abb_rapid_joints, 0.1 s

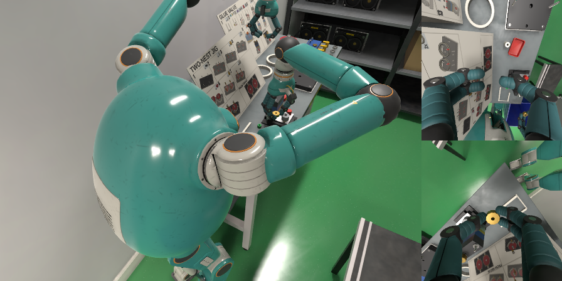R joints 101 40 -73 106 96 -89 -75, 396 -14 995, 1 1 -100, -95 30 0, 17, tips 0 -17 145, 12 15 146, -12 18 146. L joints 118 54 -100 56 -62 93 -45, 587 263 1111, -1 0 -100, 37 -93 0, 22, tips 0 20 129, 12 -19 130, -12 -19 130. Torso joints 475. Base. Camera -222 -502 1619, 40 59 -70, 80 -60 -4
T_ROB_R: MoveAbsJ [100.5,40.3,-72.5,106.0,96.2,-89.3,-75.3], vmax, fine, tool0;
T_ROB_R: g_MoveTo 16.6;
T_ROB_R: Set_thumb [0.0,-17.3,145.3];
T_ROB_R: Set_index [11.5,15.0,146.2];
T_ROB_R: Set_middle [-11.5,17.9,146.1];
T_ROB_L: MoveAbsJ [118.2,53.8,-100.0,55.8,-62.3,93.2,-44.6], vmax, fine, tool0;
T_ROB_L: g_MoveTo 21.9;
T_ROB_L: Set_thumb [0.0,20.3,129.2];
T_ROB_L: Set_index [11.5,-18.7,130.3];
T_ROB_L: Set_middle [-11.5,-18.7,130.3];
Set_torso [474.6];
Set_base [0.0,0.0,0.0];

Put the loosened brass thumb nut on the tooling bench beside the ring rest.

T_ROB_R: MoveAbsJ [96.8,39.9,-76.3,107.4,92.2,-85.5,-48.2], vmax, fine, tool0;
T_ROB_R: g_MoveTo 1.9;
T_ROB_R: Set_thumb [0.0,-10.1,143.1];
T_ROB_R: Set_index [11.5,10.6,144.6];
T_ROB_R: Set_middle [-11.5,11.5,143.8];
T_ROB_L: MoveAbsJ [118.2,53.8,-100.0,55.8,-62.3,93.3,-44.7], vmax, fine, tool0;
T_ROB_L: g_MoveTo 22.4;
T_ROB_L: Set_thumb [0.0,20.0,129.0];
T_ROB_L: Set_index [11.5,-18.3,130.2];
T_ROB_L: Set_middle [-11.5,-18.3,130.2];
Set_base [-0.1,-0.1,0.0];
